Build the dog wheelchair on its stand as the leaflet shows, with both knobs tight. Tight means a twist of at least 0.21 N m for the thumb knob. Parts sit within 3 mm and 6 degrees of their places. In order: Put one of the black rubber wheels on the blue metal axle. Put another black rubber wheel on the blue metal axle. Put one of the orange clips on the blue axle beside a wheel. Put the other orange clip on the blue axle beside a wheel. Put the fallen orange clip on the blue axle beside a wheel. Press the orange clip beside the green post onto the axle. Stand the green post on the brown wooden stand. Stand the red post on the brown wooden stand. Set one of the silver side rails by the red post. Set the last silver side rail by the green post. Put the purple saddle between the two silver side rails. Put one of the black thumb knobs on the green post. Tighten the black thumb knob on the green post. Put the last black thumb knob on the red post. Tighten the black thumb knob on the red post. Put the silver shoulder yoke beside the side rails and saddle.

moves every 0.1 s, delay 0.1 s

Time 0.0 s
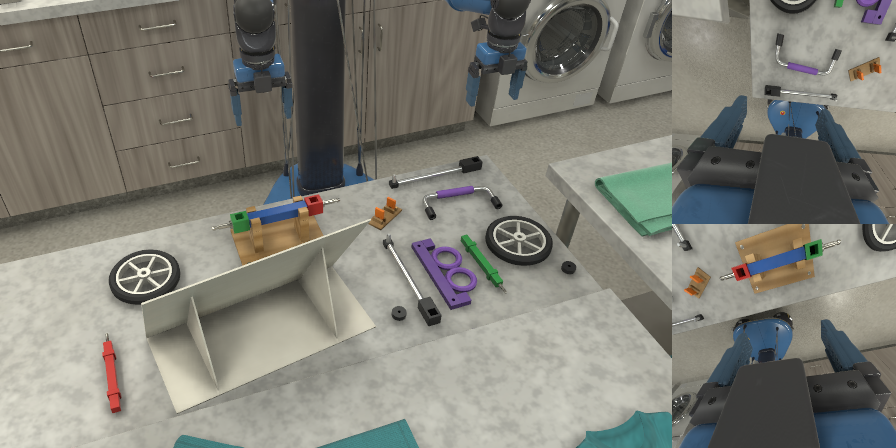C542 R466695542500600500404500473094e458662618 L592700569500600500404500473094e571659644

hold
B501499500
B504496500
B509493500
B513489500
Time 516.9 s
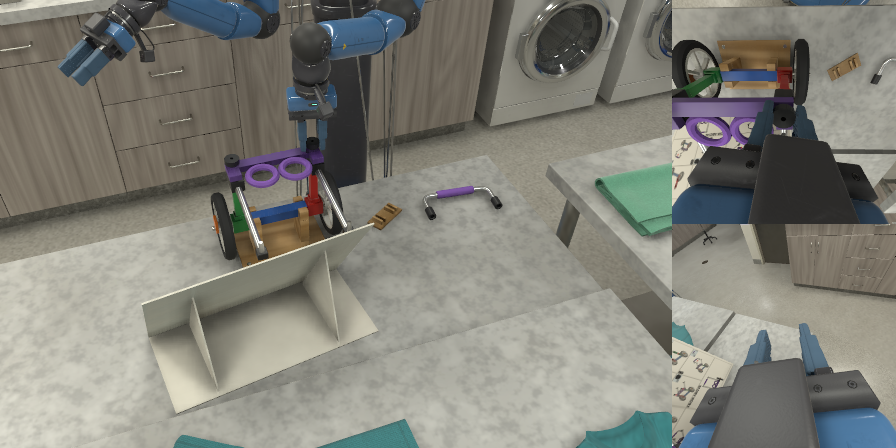C542 R376664531439543433426500567040e459677623 L493704530499600500600501507029e538662594

L500500501500520499500
L501500500500511500500
hold
hold
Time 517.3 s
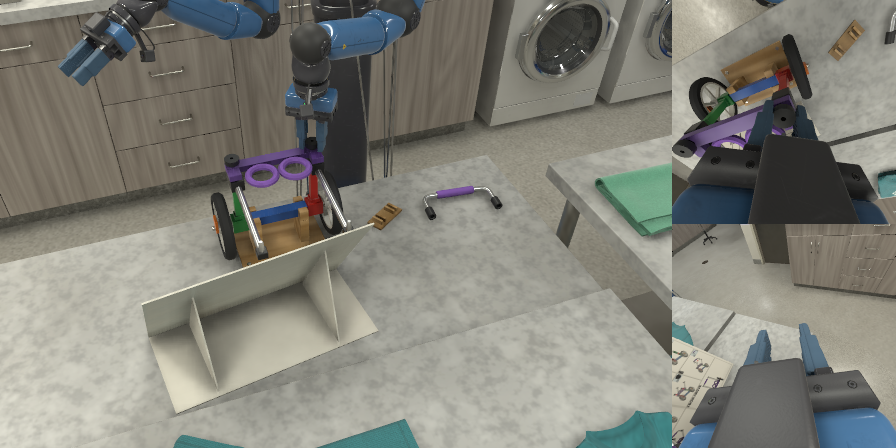C542 R376664531439543433426500567040e459677623 L493705530499600500597501474029e538661594

hold
L500500500500500500515
L500500500500500500510
hold
hold
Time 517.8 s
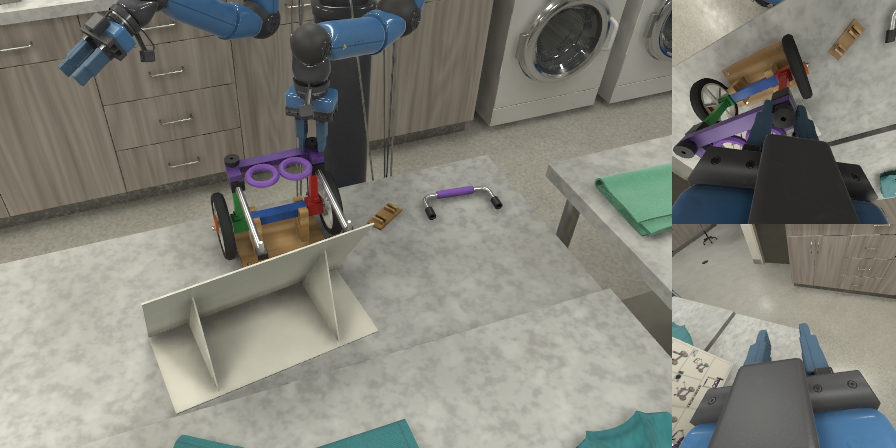C542 R376664531439543433426500567040e459677623 L493705530499600500597501474037e538661593

L500500500500495500500
L500499501500488500500
L500499501500480500500
L500499500500471499500
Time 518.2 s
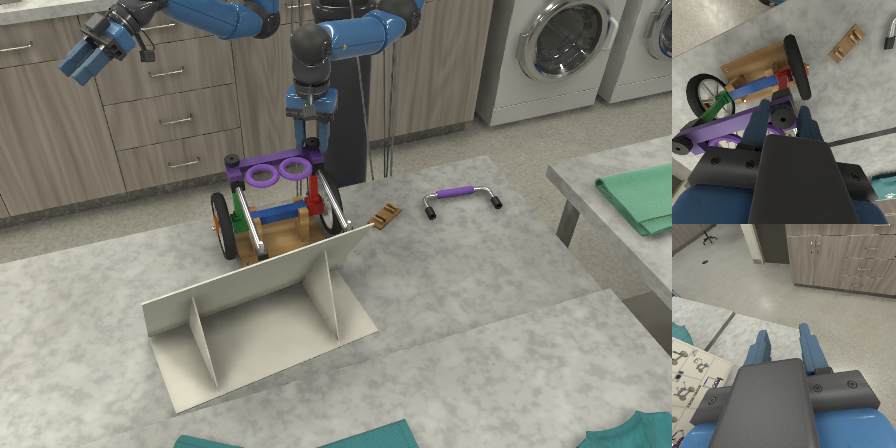C542 R376664531439543433426500567040e459677623 L493705530499600500599501483039e538661594

L500500500500462499500
L500500500500455500500
L500500500500450500500
L500500500500449500500
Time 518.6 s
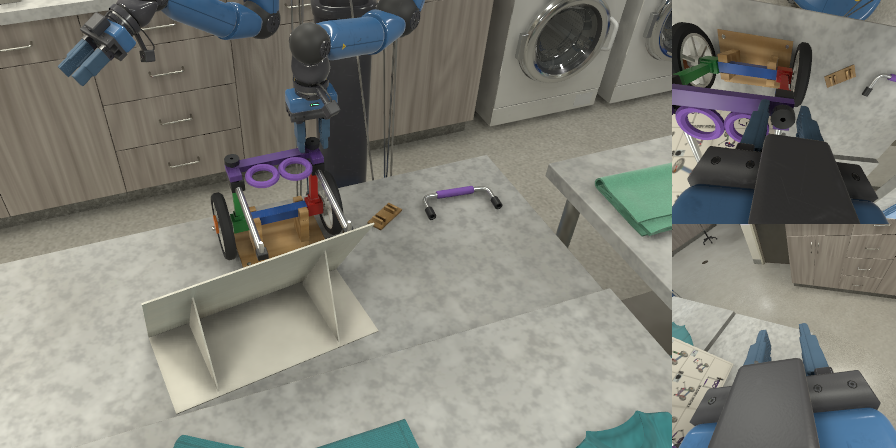C542 R376664531439543433426500567040e459677623 L493705530500600500593500538039e538661594

L500500500500449500500
L500500500500449500500
L500499500500449500500
L500499500500449500500
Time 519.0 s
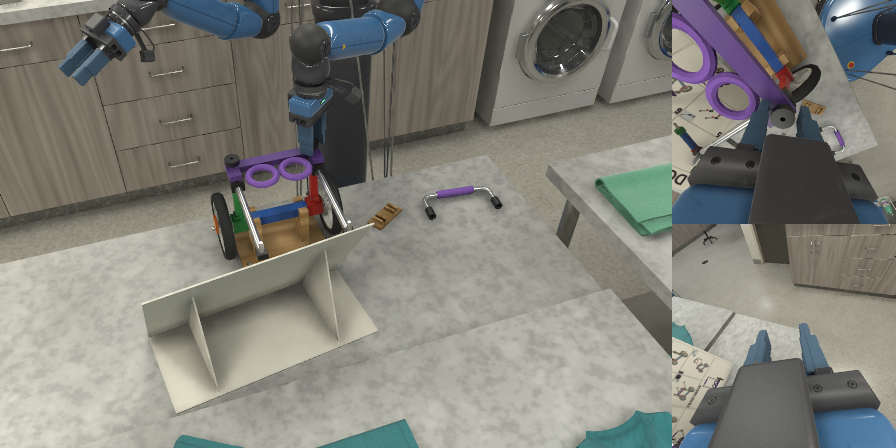C542 R376664531439543433426500567040e459677623 L492705530500600500538500592039e538661594

L500500500500449500500
L500500501500450500500
L500500501500450500500
L500500500500449500500
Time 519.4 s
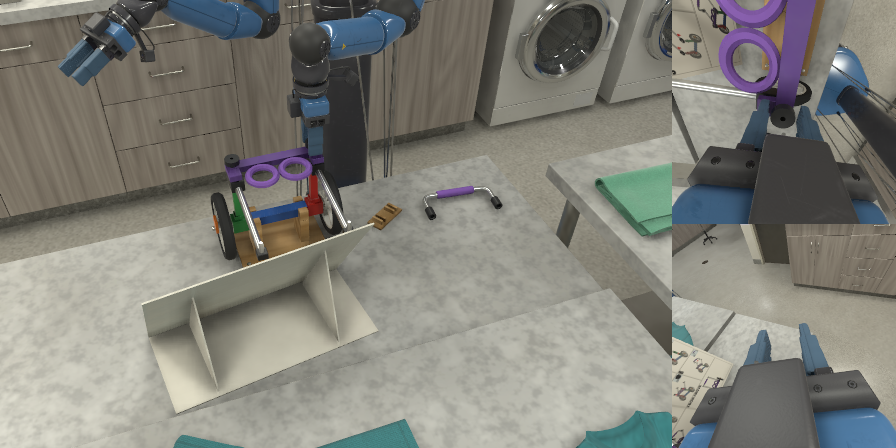C542 R376664531439543433426500567040e459677623 L492705530500600500462500593039e538661594

L500500500500449500500
L500499500500449500500
L500499500500449500500
L500500500500449500500
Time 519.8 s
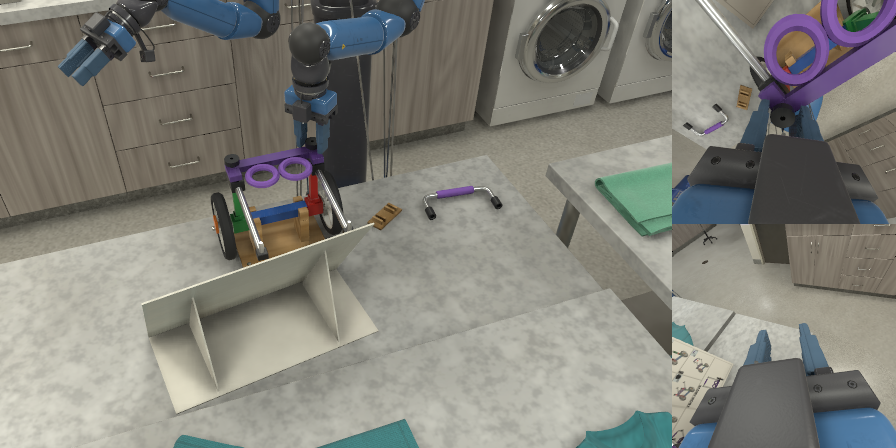C542 R376664531439543433426500567040e459677623 L492705530500600500408500538039e538661594

L500500500500449500500
L500500500500449500500
L500500501500449500500
L500499501500449500500
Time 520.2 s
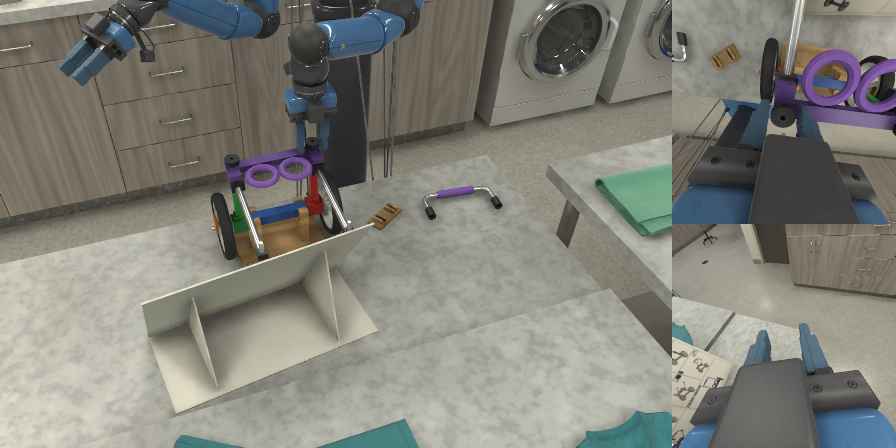C542 R376664531439543433426500567040e459677623 L492705530500600500408500462039e538661593

L500499500500450500500
L500499500500450501500
L501500500500449501500
L501500500500449500500
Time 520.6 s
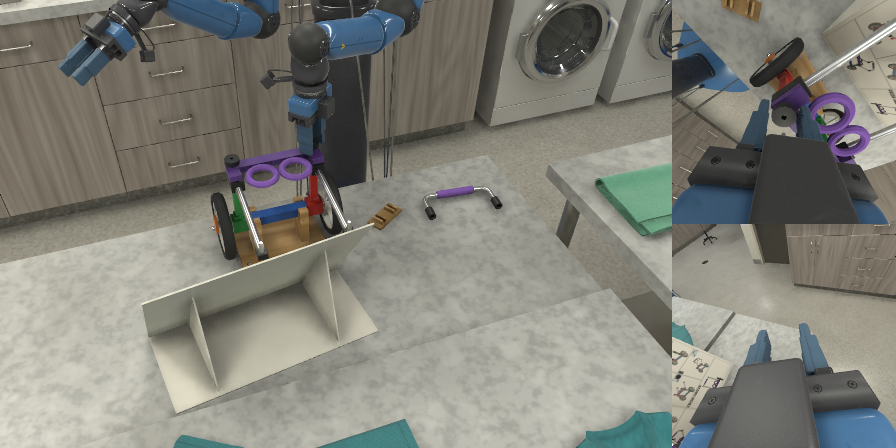C542 R376664531439543433426500567040e459677623 L492704530500600500461500408039e538661593

L500500500500453500500
L499499500500459500500
L500499501500467500500
L500499501500475500500
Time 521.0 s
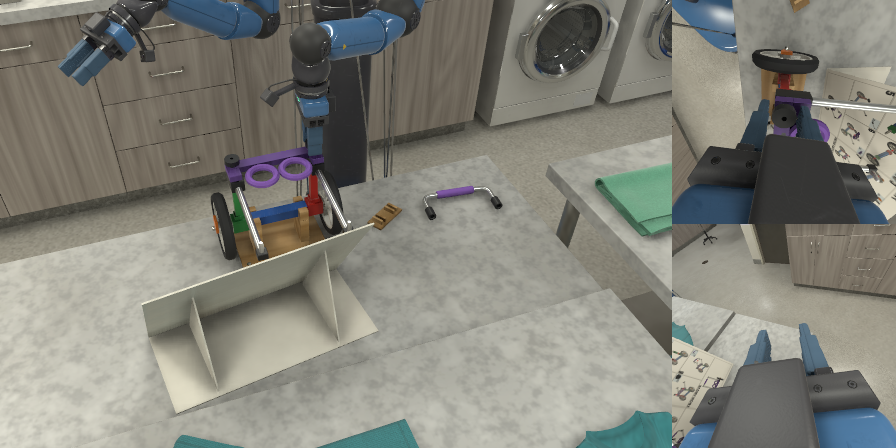C542 R376664531439543433426500567040e459677623 L492704530500600500532500405039e538661593

L500500501500484500500
hold
hold
hold
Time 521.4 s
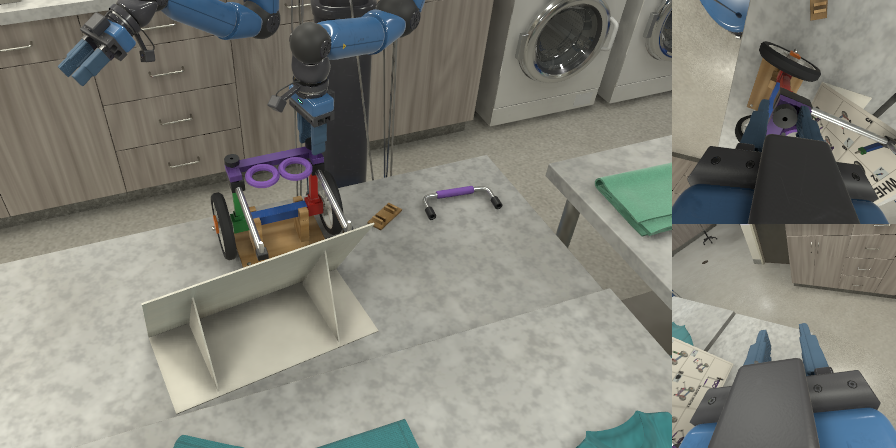C542 R376664531439543433426500567040e459677623 L492704530499600500555500416039e538661594

L500499500500500500495
hold
hold
L500500500500500500495
hold
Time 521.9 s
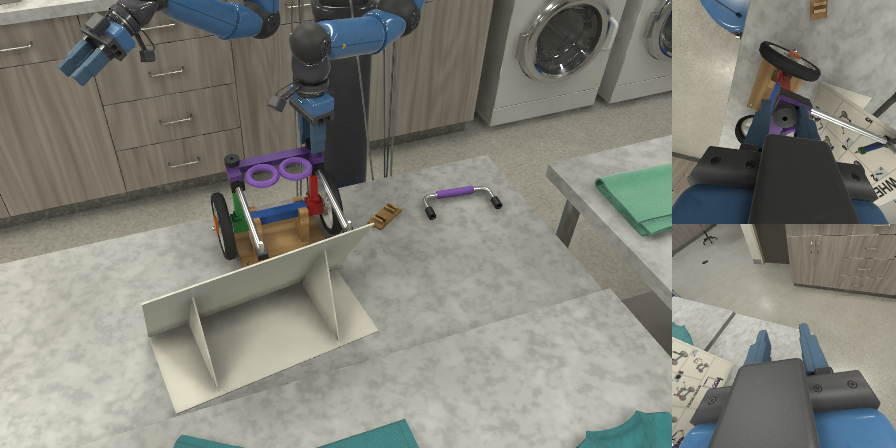C542 R376664531439543433426500567040e459677623 L492704530499600500555500416034e538661594

L500500500500500500495
hold
L500500500500500500495
hold
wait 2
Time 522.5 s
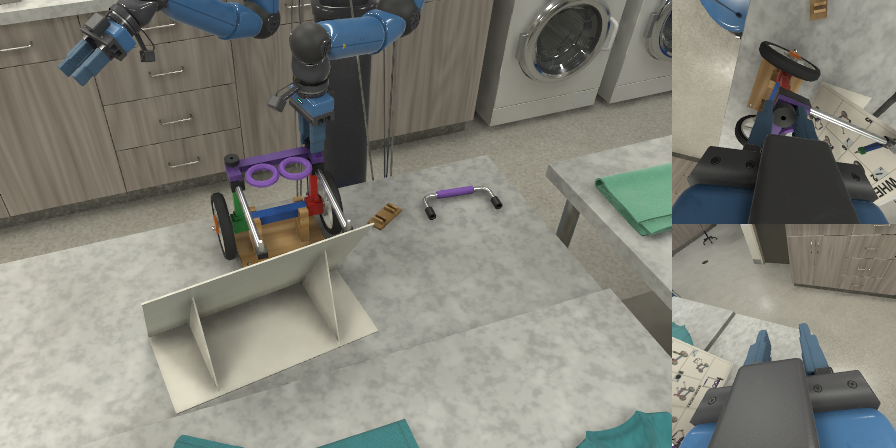C542 R376664531439543433426500567040e459677623 L492704530499600500555501416029e538661593

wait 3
L500500500500508500500
L500500499500517500500
L500500499500526500500
L500500500500534500500
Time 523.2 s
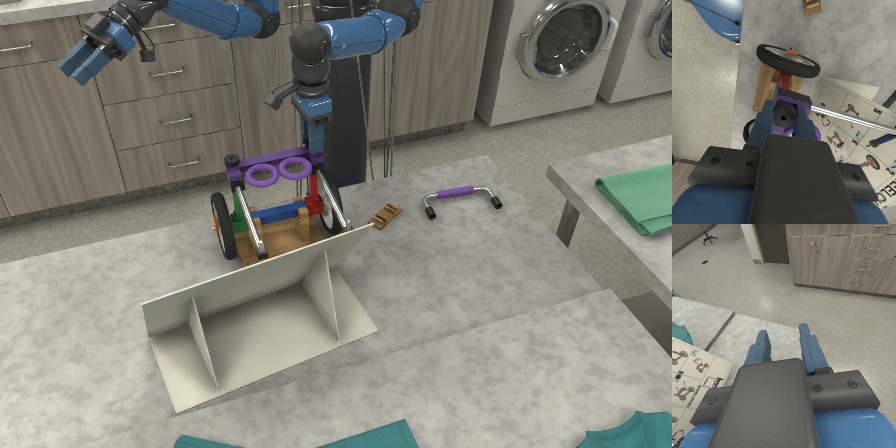C542 R376664531439542433426500567040e459677623 L492704530499600501539501408029e538661593

L500500500499542500500
L500500500499548500500
L500500500499550500500
L500500500499551500500
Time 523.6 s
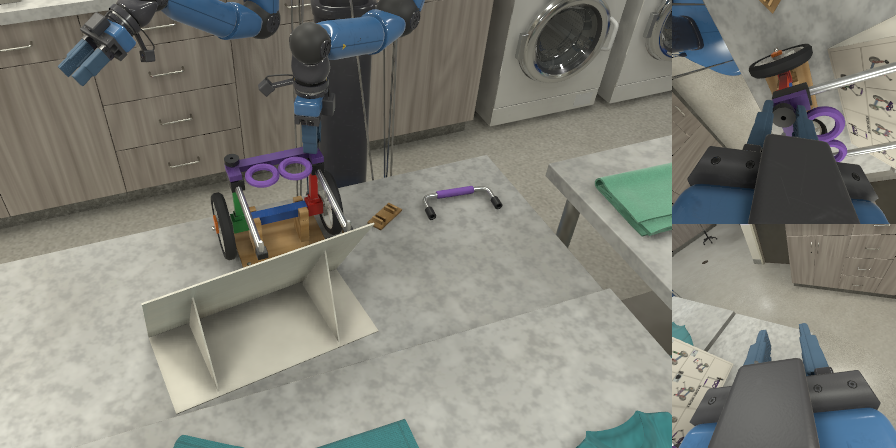C542 R376664531439543433426500567040e459677623 L492704530500600501474500404029e538661593

L500500500500551500500
L500500499500551500500
L500500499500551500500
L500500500499551500500
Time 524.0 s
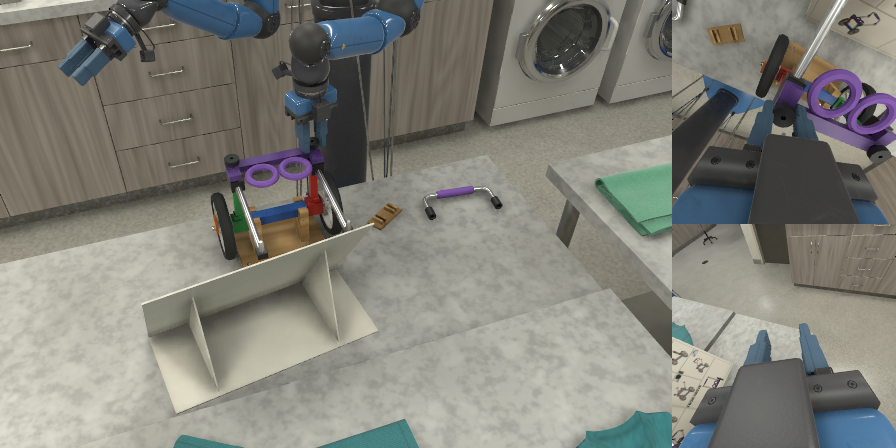C542 R377664531439542433426500567040e459677623 L492704530500600501413500451029e538661593

L500501500499551500500
L499501500500550500500
L500500500500551500500
L500500500500551500500
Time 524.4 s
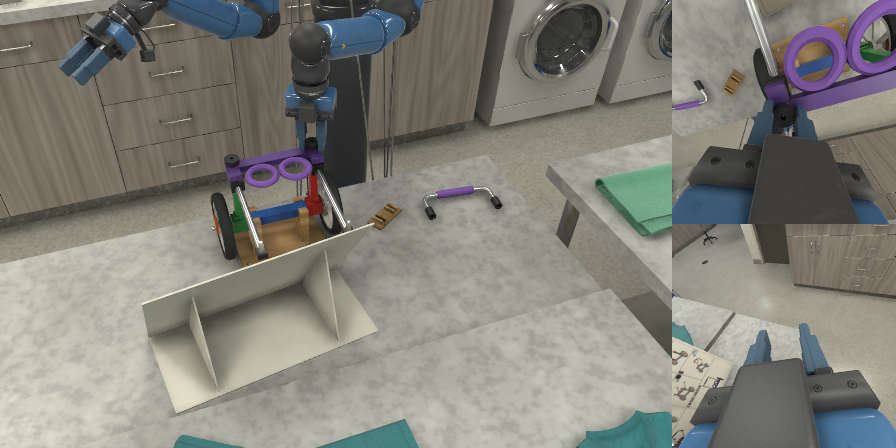C542 R377664531439542433426500567040e459677623 L492704530500600500403500526029e538661593

L500501500500551499500
L500501500500551499500
L500501500500551500500
L500501500500551500500
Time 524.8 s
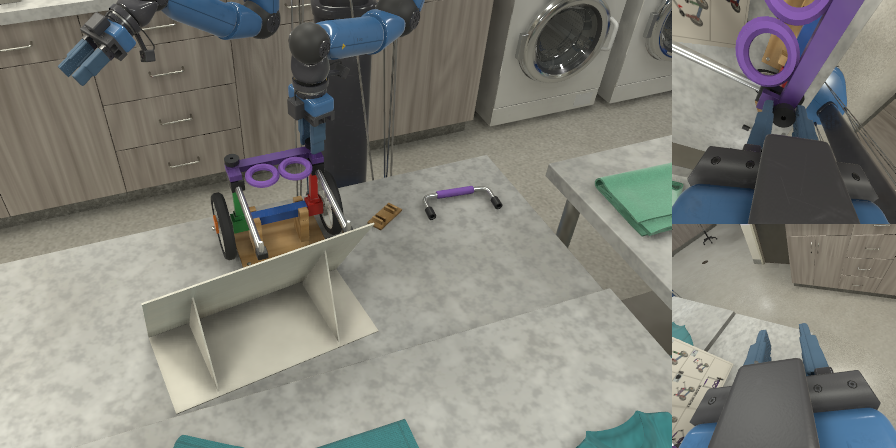C542 R376664531439542433426500567040e459677623 L492704530500600500450500587029e538661593

L500501500499551500500
L500501500499551500500
L500501499500551500500
L500501499500551500500
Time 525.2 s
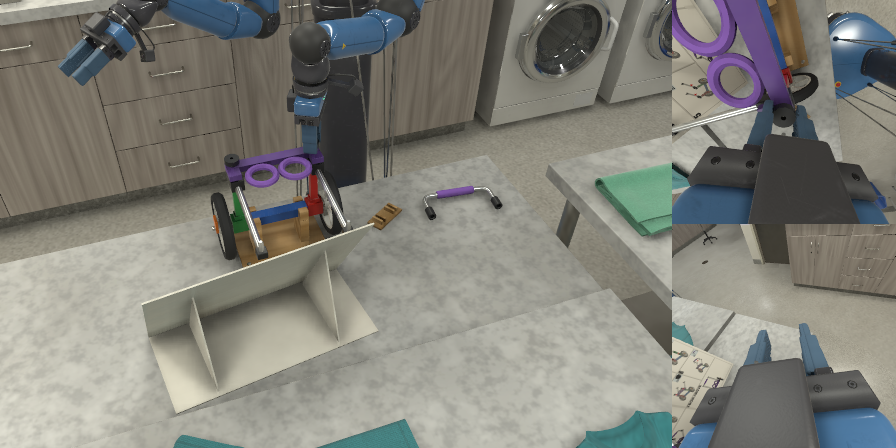C542 R376664531439542433426500567040e459677623 L492704530500600500527500596029e538661593

L500501500499551500500
L500501500499551500500
L499501500499550500500
L499501500500550500500
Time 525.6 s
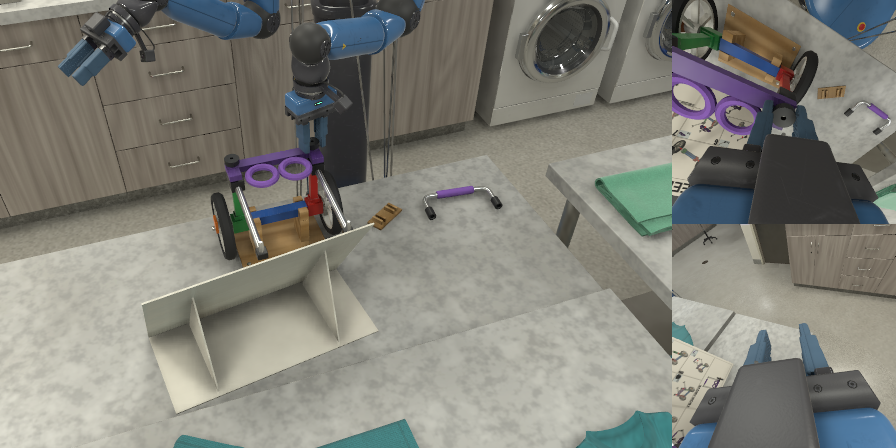C542 R376664531439542433426500567040e459677623 L492704530500600500587500549029e538661593

L499501500500545500500
L500501500500538500500
L500501499500529500500
L500501499500520500500
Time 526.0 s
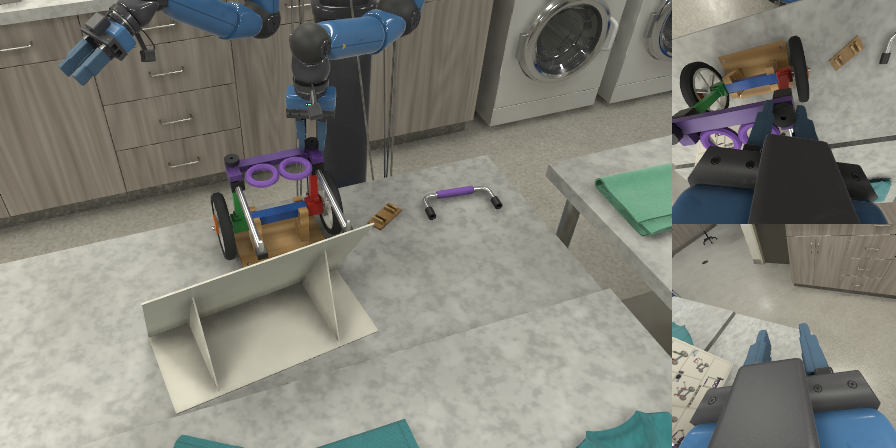C542 R377664531439542433426500567040e459677623 L492704530500600500599501488029e538661593

L500501500500510500500
L500501500499503500500
hold
hold
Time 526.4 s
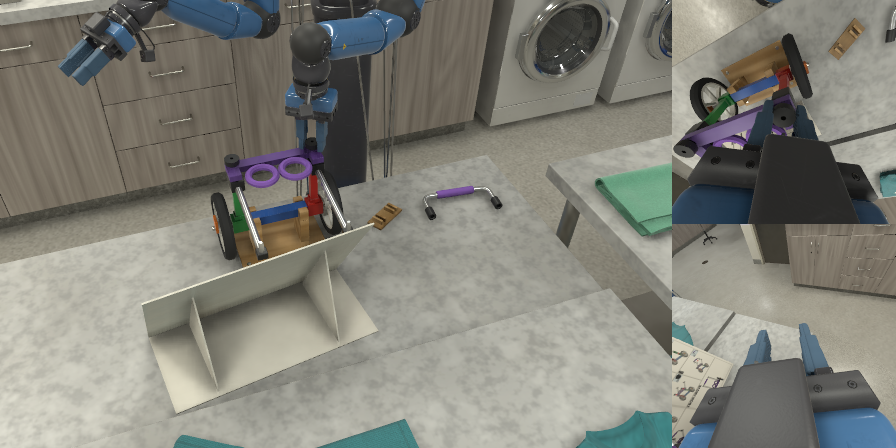C542 R376664531439542433426500567040e459677623 L492704530499600500597501474029e538661593

L499501500500500500514
L500501500500500500510
hold
hold
hold
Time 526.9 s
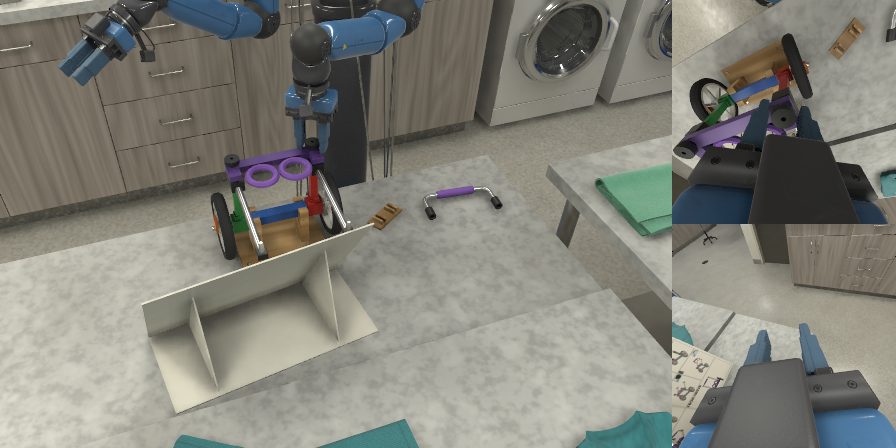C542 R376664531439543433426500567040e459677623 L492705530499600500596501474039e538661594

hold
L500499500500495500500
L500499500500488500500
L500500500500479500500
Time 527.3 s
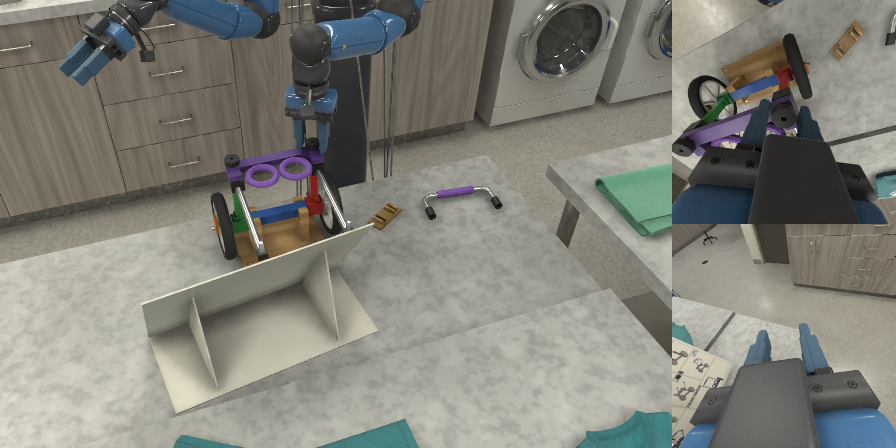C542 R376664531439542433426500567040e459677623 L492705530499600500598501479039e538661594

L500500501500470500500
L500500501500462500500
L499499500500455500500
L500499500500451500500
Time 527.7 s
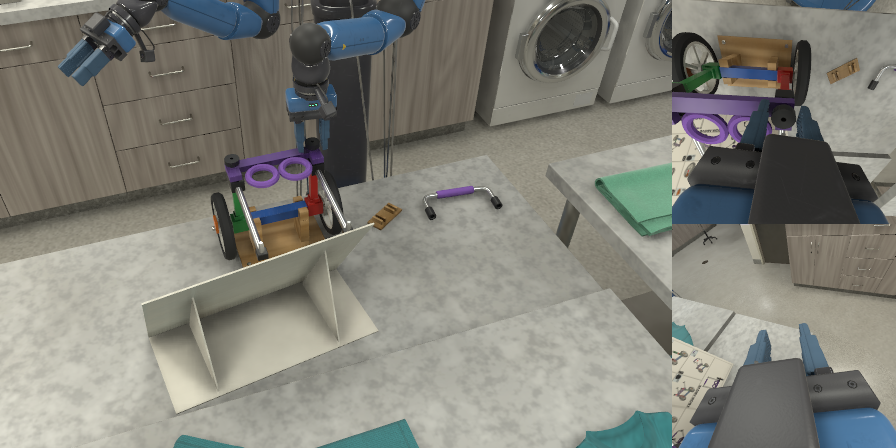C542 R376664531439543433426500567040e459677623 L492705530500600500596501529039e538662594

L501500500500449500500
L501500500500449500500
L500499500500449500500
L500499500501449500500
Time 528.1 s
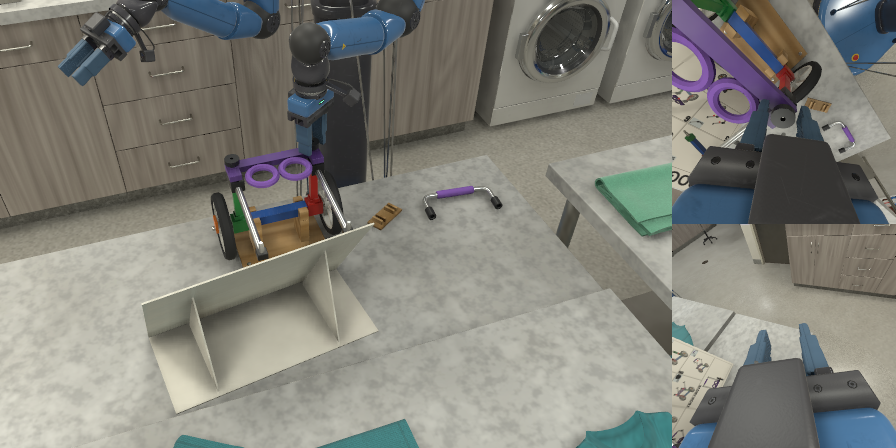C542 R376664531439543433426500567040e459677623 L492705530500600499547501588039e538661594

L500500500501449500500
L500500500500449500500
L500500500500449500500
L500500501500450500500
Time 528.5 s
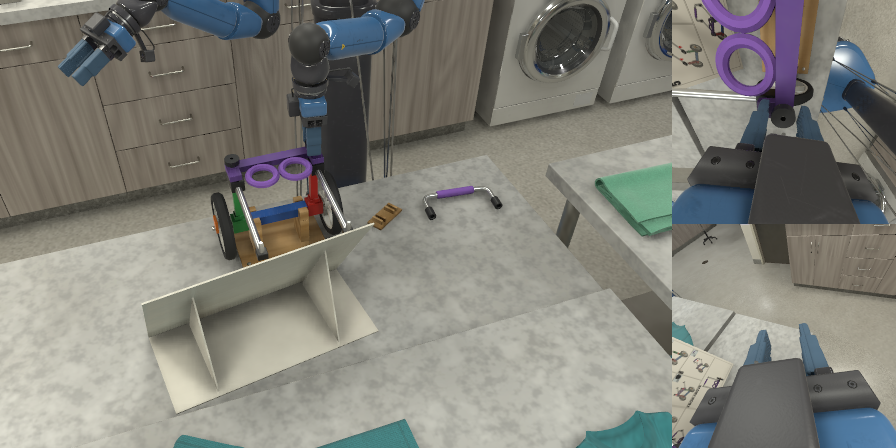C542 R376664531439543433426500567040e459677623 L492705530500600500471500596039e538661593

L500499500500449500500
L500499500500449500500
L500500500500450500500
L500501500500449500500
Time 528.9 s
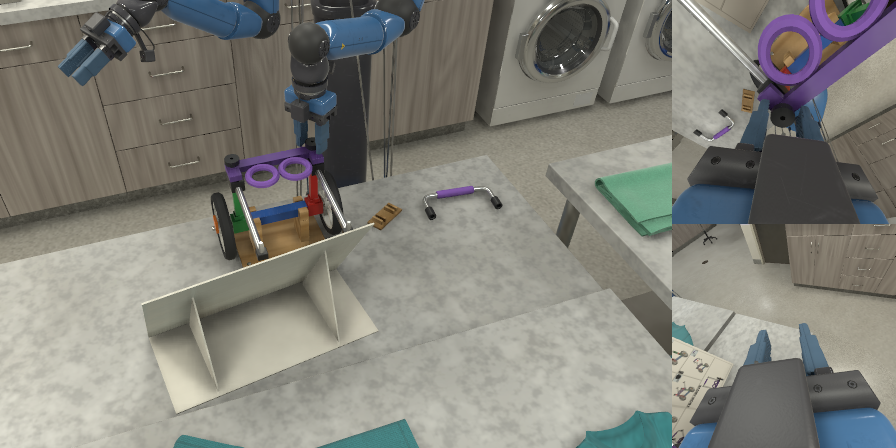C542 R376664531439543433426500567040e459677623 L492704530500600500412500547039e538661593

L500500500500449500500
L500499500500449500500
L500499500500449500500
L500500500500450500500
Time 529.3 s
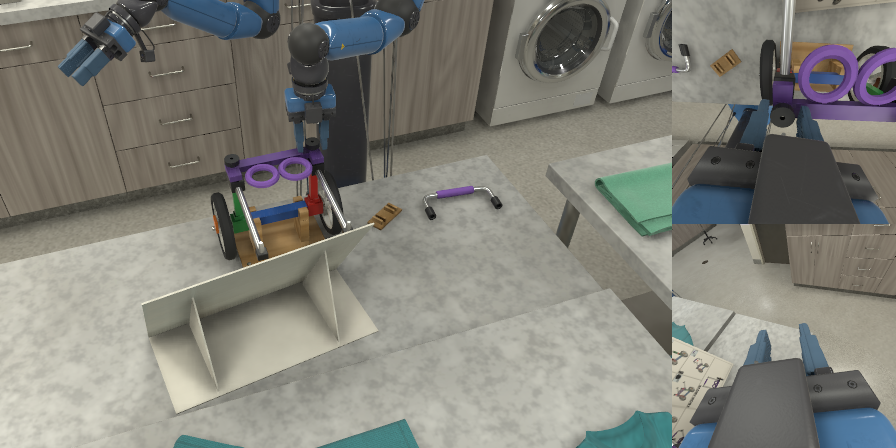C542 R376664531439543433426500567040e459677623 L492704529500600500404500471039e538661593

L501500500500449500500
L501499501500449500500
L500499501500449500500
L499500501500449500500
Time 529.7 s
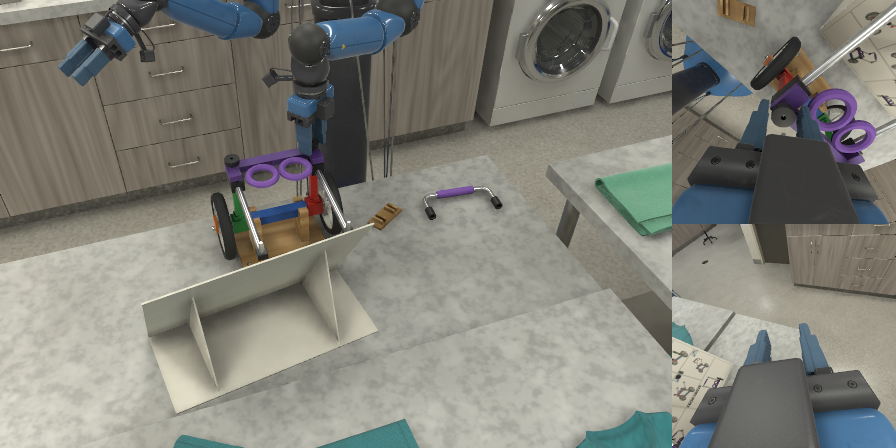C542 R376664531439543433426500567040e459677623 L492704529500600501453501412039e538661593

L500500500500449500500
L500500500500453500500
L500500500499459500500
L500500500499467500500
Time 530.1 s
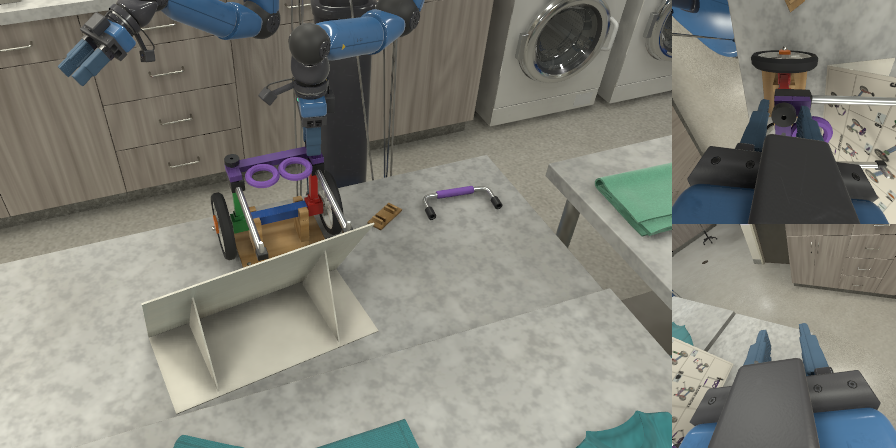C542 R376664531439543433426500567040e459677623 L492704529500600501525501403039e538661593

L500499500500475500500
L500499500500484500500
hold
L500500500500499500500
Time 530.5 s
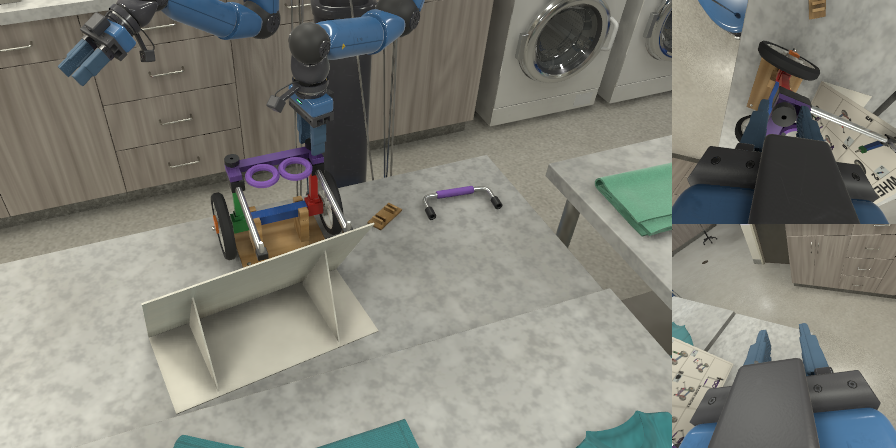C542 R376664531439543433426500567040e459677623 L492704529500600500555500416039e538661593

hold
L501500500500500500495
hold
hold
hold
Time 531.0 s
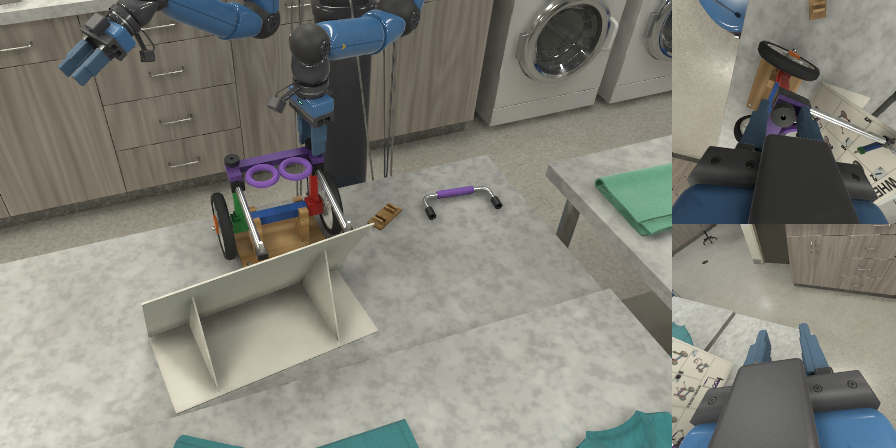C542 R376664531439543433426500567040e459677623 L492704529500600500555500416037e538661593

L500500501500500500495
hold
L500499500500500500495
L500499500
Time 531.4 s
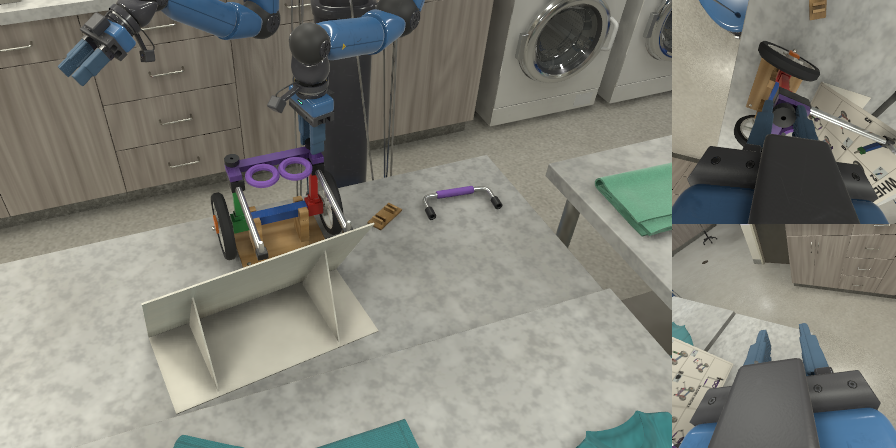C542 R376664531439543433426500567040e459677623 L492704530500600500555500416029e538661593

L500499500500500500495
hold
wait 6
L500499501500508500500
L500499501500517500500
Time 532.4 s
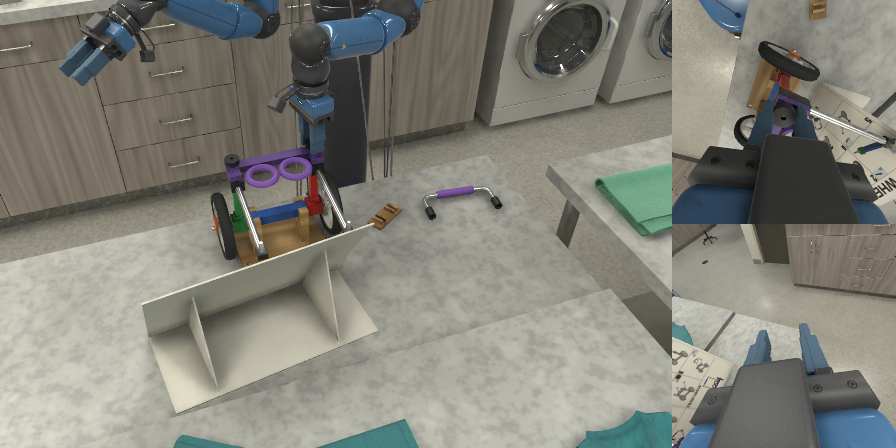C542 R376664531439543433426500567040e459677623 L492704529500600500554500416028e538661593

L499499500500526500500
L499499500500534500500
L500499500500542500500
L500499500500548500500
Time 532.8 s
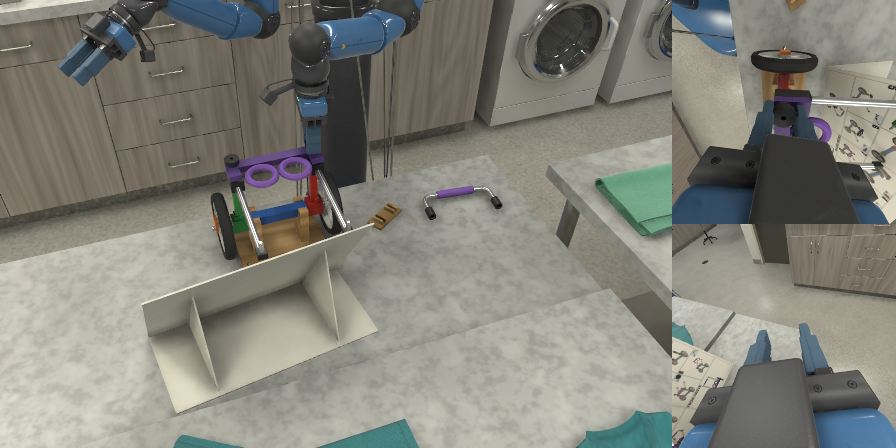C542 R377664531439542433426500567040e459677623 L492704529500600500511500401028e538661593

L500499500500550500500
L500499500500551500500
L500499500500551500500
L500499500500551499500
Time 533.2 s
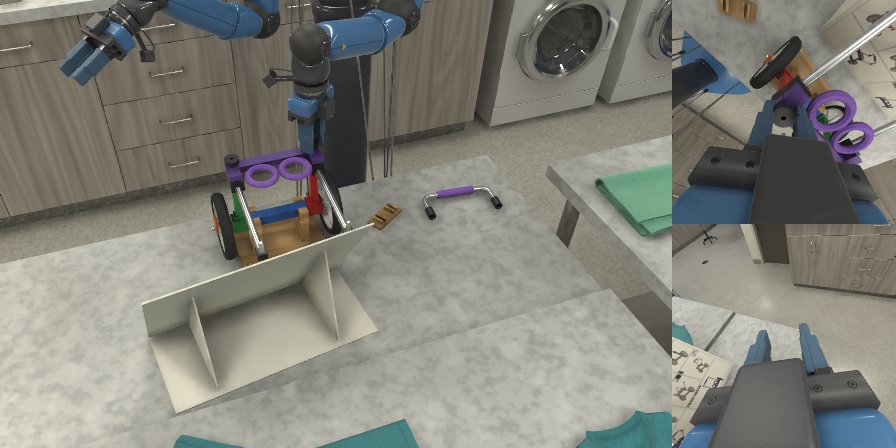C542 R376664531439543433426500567040e459677623 L492704529499600501438500421028e538661593

L500499500499551499500
L500499501500551500500
L500499501500550500500
L500499501500551500500
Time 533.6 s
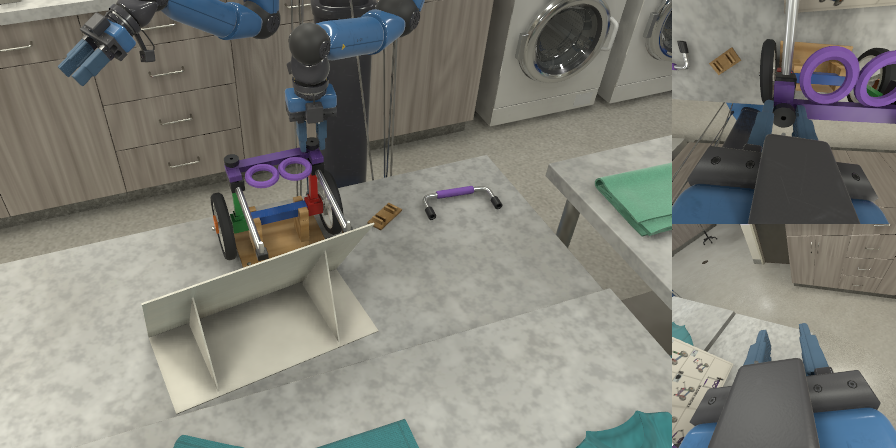C542 R376664531439543433426500567040e459677623 L492704530500600500401500487028e538661593

L500499500500551499500
L501499500500551499500
L501499501500551499500
L500499500500551499500
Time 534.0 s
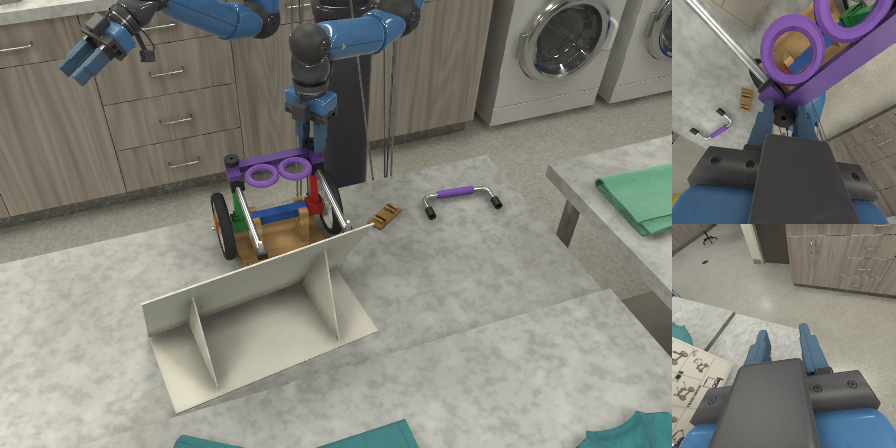C542 R376664531439543433426500567040e459677623 L492704530500600500421500561028e538661593

L500499500500551500500
L500499500499551500500
L500499501499551500500
L500499500499551500500
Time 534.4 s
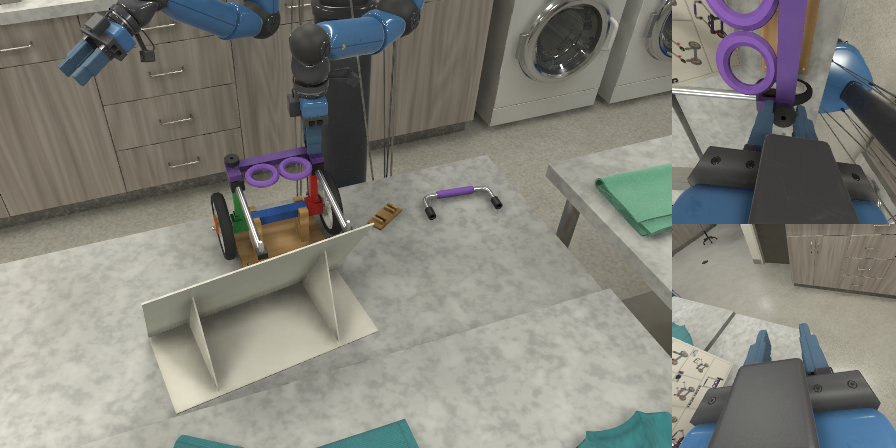C542 R376664531439543433426500567040e459677623 L492705530500600500488500599028e538661593

L500498500499551500500
L500498500499551500500
L500498500499551500500
L500499500499551500500
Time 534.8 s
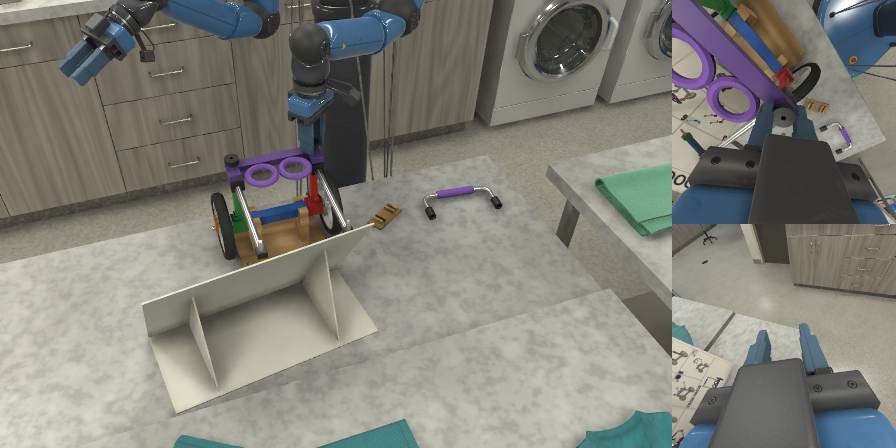C542 R376664531439543433426500567040e459677623 L492705530500600500562500579028e538661594

L500499500499550500500
L500499500500550500500
L500499500500545500500
L500498500499538500500
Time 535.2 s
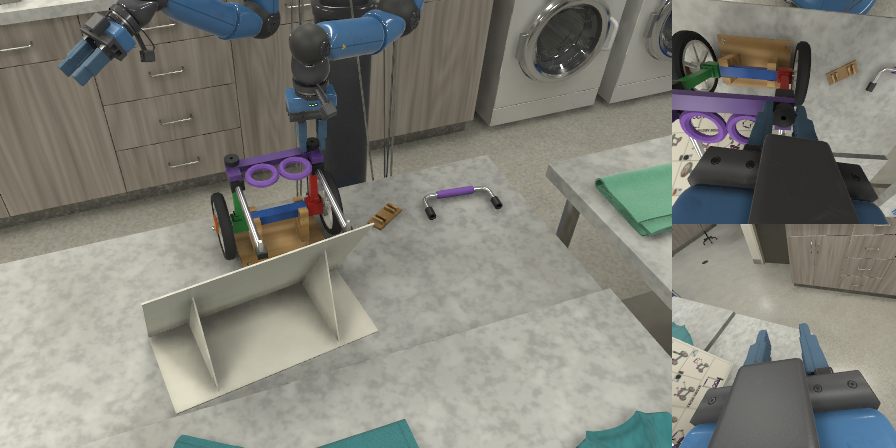C542 R376664531439543433426500567040e459677623 L492705530500600500599500514028e538661593

L500498500499529500500
L500498500500520500500
L500499500500510500500
hold
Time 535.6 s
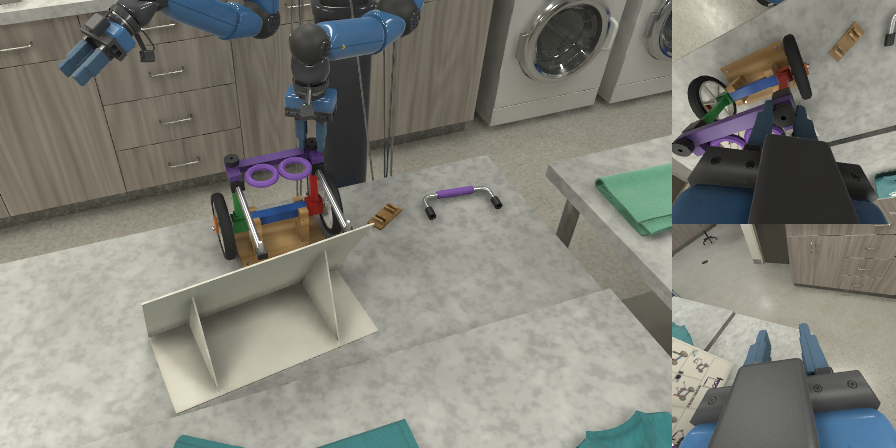C542 R376664531439543433426500567040e459677623 L492705530500600500597500476028e538661593

hold
L500499500500500500515
L500498500500500500511
hold
hold
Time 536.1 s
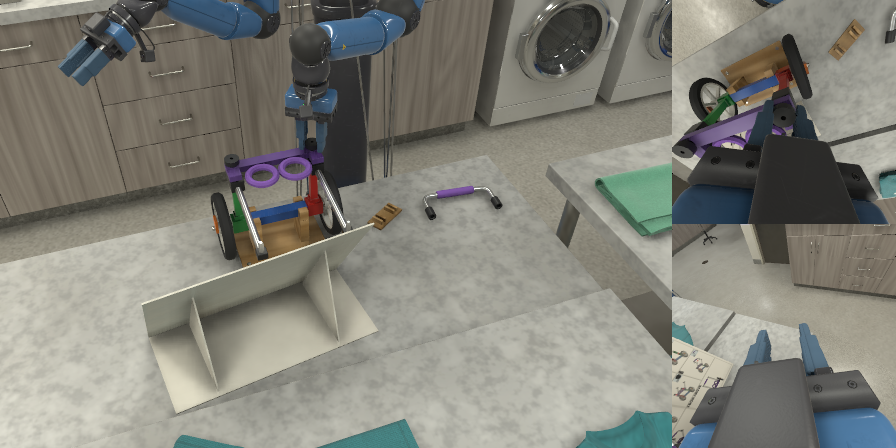C542 R376664531439543433426500567040e459677623 L492705530500600500597500475028e538661593

L500500501499499500500
L500501501500493500500
L500500501500484500500
L500500500500475500500
